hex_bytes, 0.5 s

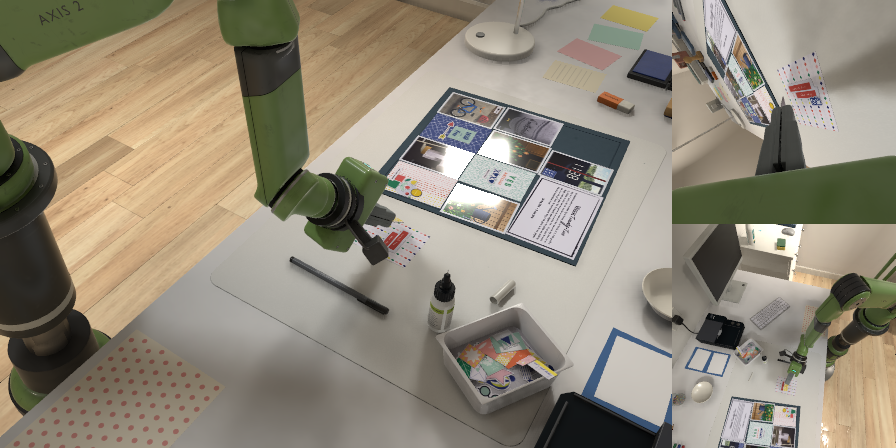R 76 639 674, 55 67 50, -49 74 -45, 0. Camera 683, 0 69 72, 100 0 0

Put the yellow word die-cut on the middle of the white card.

80287886D800800800FFF
